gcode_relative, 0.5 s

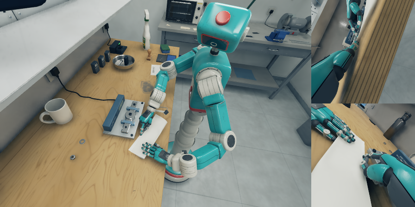R 266 263 976, -15 33 -93, 66 73 16, 0, tips 22 52 62, 19 72 81, 4 26 42, -7 25 39, -14 25 36. L 209 372 949, 43 -4 -90, -81 43 -40, 21, tips 36 -68 49, 17 -96 63, 3 -102 67, -11 -96 64, -26 -81 56. Camera 201 623 1550, 7 -68 -73, -98 -17 6

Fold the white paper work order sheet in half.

T1 G91 G1 X-0.3 Y-0.1 Z0.0
T1 M100 (index) -0.5 0.9 -0.5
T2 G91 G1 X1.5 Y-4.4 Z-3.4 A-4.6 B2.1 C0.2 S20.5
